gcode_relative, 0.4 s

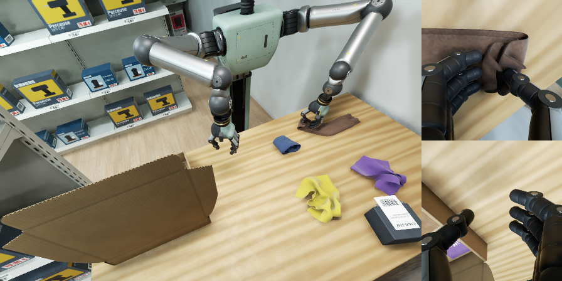R 502 -331 185, 0 0 -100, 50 87 0, 45, tips 0 -32 145, 23 31 147, 0 31 147, -23 30 147. L 425 198 32, -14 -12 -98, -76 -63 18, 25, tips 0 23 145, 23 -21 147, 0 -21 147, -23 -21 146. Base. Camera 983 -494 805, -65 15 -74, 35 93 -12

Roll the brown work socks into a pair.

T1 G91 G1 X0.0 Y0.0 Z0.0 A0.0 B0.0 C0.0 S44.8
T2 G91 G1 X-6.2 Y-5.1 Z22.9 A5.2 B-6.6 C-0.3 S36.4
T2 M100 (thumb) 0.0 3.8 0.1
T2 M100 (index) 0.0 -3.4 0.1
T2 M100 (middle) 0.0 -3.8 0.1
T2 M100 (ring) 0.0 -3.9 0.1
